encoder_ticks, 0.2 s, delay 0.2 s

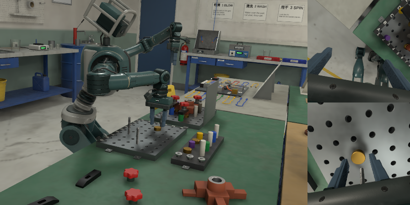R joints 94 95 -92 134 -89 92 -23, 289 -370 55, 0 0 -100, -88 48 0, 44. L joints 110 46 -77 97 -71 115 -123, 425 225 263, 0 0 -100, 0 -100 0, 110. Torso joints 280. Base. Camera 139 -1678 467, 9 97 -24, 99 -8 7
3120,3134,1000,3569,1035,3092,1785,44,3302,2576,1176,3156,1241,3358,648,110,280,0,0,2048

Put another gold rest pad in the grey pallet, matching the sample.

3148,3104,1055,3470,1081,3162,1718,44,3302,2576,1176,3156,1241,3358,648,110,280,0,0,2048
